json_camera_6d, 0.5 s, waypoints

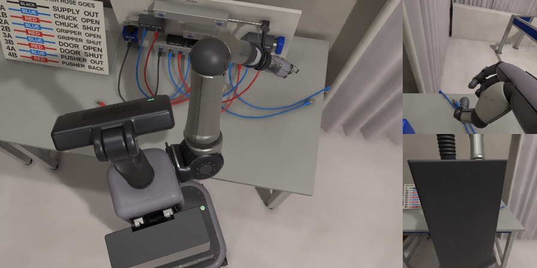R 272 -225 1353, 39 -23 89, 79 59 -20, 10, tips 14 23 90, 14 56 91, 6 36 62, -8 34 55. Base. Camera 2281, -2 -30 -95
{"arm": {"position": [0.272, -0.225, 1.353], "rotation": [0.478, -0.778, -0.408, 0.786, 0.586, -0.197], "gripper": 0.010, "thumb": [0.014, 0.023, 0.090], "index": [0.014, 0.056, 0.091], "middle": [0.006, 0.036, 0.062], "ring": [-0.008, 0.034, 0.055]}, "base": [0.000, 0.000, 0.000]}

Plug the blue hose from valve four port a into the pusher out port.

{"arm": {"position": [0.389, -0.188, 1.468], "rotation": [0.597, -0.668, -0.444, 0.638, 0.731, -0.242], "gripper": 0.010, "thumb": [0.014, 0.023, 0.091], "index": [0.014, 0.057, 0.091], "middle": [0.006, 0.036, 0.063], "ring": [-0.008, 0.034, 0.056]}, "base": [0.000, 0.000, 0.000]}
